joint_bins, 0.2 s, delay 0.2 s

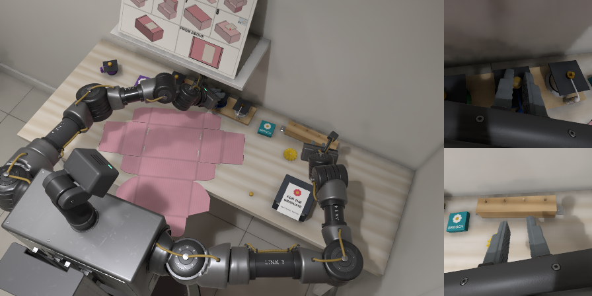R joints 94 73 -93 102 -43 -15 -75, 636 -484 917, 76 10 -64, 13 -99 0, 24. L joints 78 3 -79 65 -39 -38 -81, 750 -75 856, 72 -35 -60, -44 -90 0, 14. Torso joints 606. Camera -146 -412 2138, 46 16 -87, 38 -93 3

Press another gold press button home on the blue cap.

128 128 128 128 128 128 128 57 128 128 128 127 129 129 127 0 128
